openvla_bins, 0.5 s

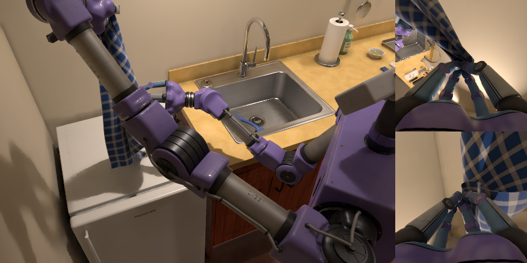R -225 -128 1214, -100 -5 0, 0 -1 -100, 0, tips 0 -11 184, 13 3 181, -1 6 182, -12 -5 181. L -254 -335 897, 10 -29 95, -99 -9 8, 0, tips 0 9 179, 9 -1 181, -2 -9 180, -14 -3 180. Camera 1935, 0 -72 -70

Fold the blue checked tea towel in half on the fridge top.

128 128 128 128 128 128 0 128 128 128 128 128 128 128 128 128 128 128 128 128 128 128 128 128 128 0 128 128 128 128 128 128 128 128 128 128 128 128
